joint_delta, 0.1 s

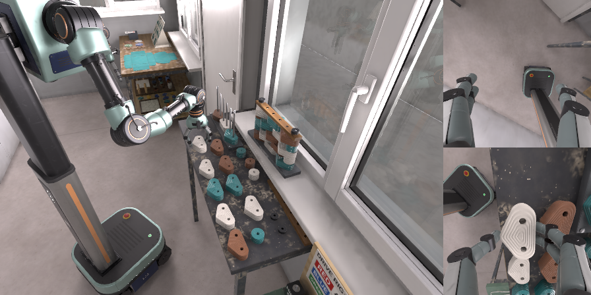R joints -10 30 104 29 -92 41, 371 -373 65, 1 0 -100, 83 -56 1, 52, tips 0 -35 145, 12 35 147, -12 35 146. L joints 5 23 112 25 -115 99, 424 326 176, 0 0 -100, 0 -100 0, 126, tips 0 75 145, 12 -74 147, -12 -74 147. Torso joints 943. Base. Camera -295 -1039 782, 61 49 -62, 62 -78 0

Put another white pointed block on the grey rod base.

R525511546513450526485t500523494i500482497m500482497 L500500499500500500500 B500500500
